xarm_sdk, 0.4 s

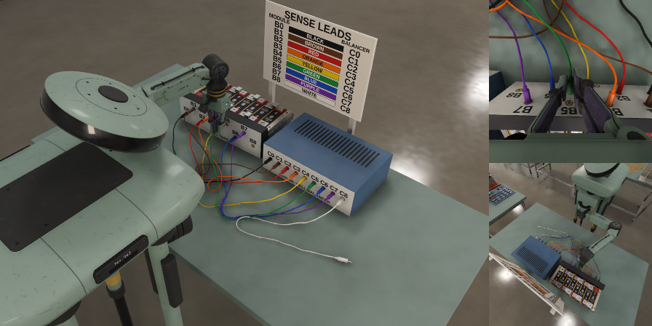R 687 253 96, 0 0 -100, -9 100 0, 10. Base. Camera -272 -708 1138, 56 49 -67, 66 -75 0
arm.set_servo_cartesian([687.4, 253.0, 96.0, 179.9, 0.1, -174.7])
arm.set_gripper_position(71)
base.move(0.0, 0.0, 0.0)

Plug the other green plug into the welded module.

arm.set_servo_cartesian([698.8, 252.4, 96.3, 180.1, -0.1, -175.5])
arm.set_gripper_position(0)
